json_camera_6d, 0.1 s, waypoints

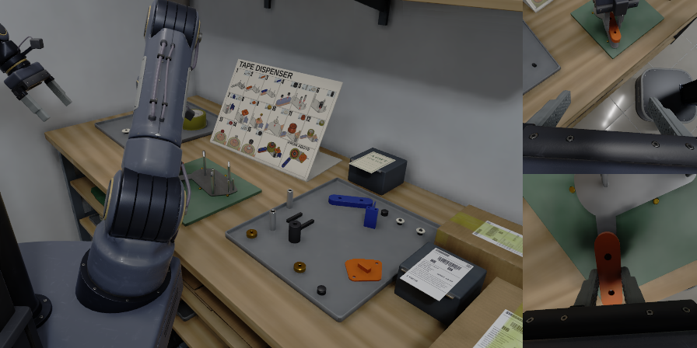R -278 -27 1191, -1 88 48, 28 46 -84, 30. L -548 -176 1130, 57 74 35, -7 47 -88, 110. Base. Camera 607, 0 -88 -47
{"right": {"position": [-0.278, -0.027, 1.191], "rotation": [0.959, -0.130, 0.251, 0.282, 0.463, -0.840], "gripper": 0.030}, "left": {"position": [-0.548, -0.176, 1.130], "rotation": [0.817, -0.479, -0.321, -0.068, 0.473, -0.878], "gripper": 0.110}, "base": [0.000, 0.000, 0.000]}

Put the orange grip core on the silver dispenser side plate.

{"right": {"position": [-0.278, -0.014, 1.201], "rotation": [0.959, -0.130, 0.251, 0.283, 0.462, -0.840], "gripper": 0.020}, "left": {"position": [-0.548, -0.176, 1.130], "rotation": [0.818, -0.478, -0.321, -0.068, 0.473, -0.878], "gripper": 0.110}, "base": [0.000, 0.000, 0.001]}
